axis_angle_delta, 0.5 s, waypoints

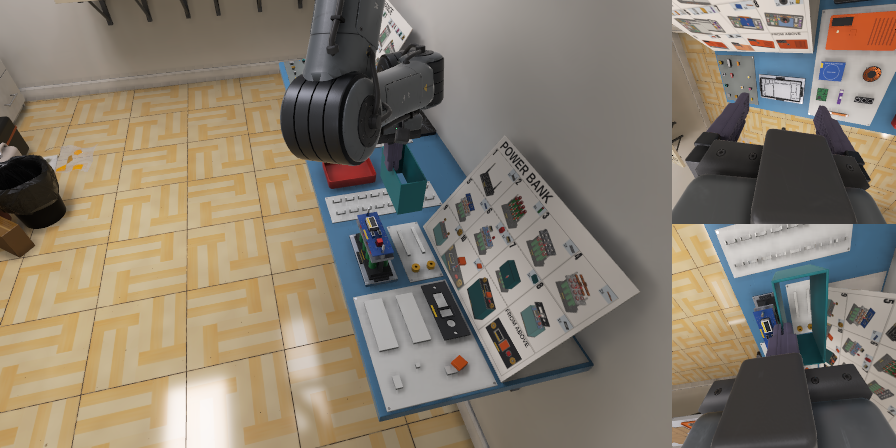R 130 -212 1051, 2 -1 -100, 96 -28 2, 2. L 324 330 1114, 20 30 -93, -41 -84 -35, 94. Base. Camera -316 -783 1622, 32 60 -73, 88 -48 0

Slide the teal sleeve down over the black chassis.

right position: -8.8 -4.5 -1.5; rotation: 0.40 0.76 0.51 1.7; gripper: 0.0
left position: 0.1 -0.1 0.0; rotation: -0.09 -0.98 0.16 0.1
